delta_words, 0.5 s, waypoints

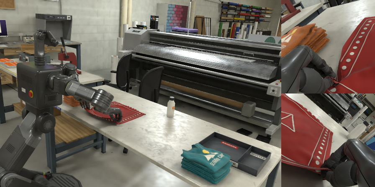R -129 744 1635, 22 94 25, 62 -34 71, 0, tips 16 40 124, 22 51 126, 4 49 126, -13 47 122, -27 49 109. L -371 743 1841, 22 94 25, 15 22 -96, 0, tips 12 -40 124, 21 -49 125, 3 -51 126, -13 -47 122, -28 -49 109. Base. Camera 778, 2 31 95, 100 -6 0

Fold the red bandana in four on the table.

R right 6 down 4 away 7 tipaway 0t503528487i497480491m501489494r500500500l500501500 L right 6 down 4 away 7 tipaway 0t506472487i498516493m501510495r500500500 B496499501
